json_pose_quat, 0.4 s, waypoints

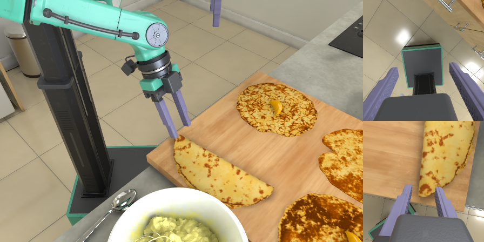R 287 -378 72, 30 -24 -92, -63 -78 -1, 35. L 389 -37 169, 0 0 -100, 0 -100 0, 80. Camera 292 -871 583, 0 71 -71, 100 -1 -1
{"right": {"position": [0.287, -0.378, 0.072], "rotation": [0.062, 0.925, -0.326, 0.185], "gripper": 0.035}, "left": {"position": [0.389, -0.037, 0.169], "rotation": [0.001, -1.000, 0.000, 0.001], "gripper": 0.080}}

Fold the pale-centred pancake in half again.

{"right": {"position": [0.286, -0.380, 0.046], "rotation": [0.071, 0.921, -0.324, 0.204]}, "left": {"position": [0.389, -0.038, 0.169], "rotation": [0.000, -1.000, 0.000, 0.001]}}
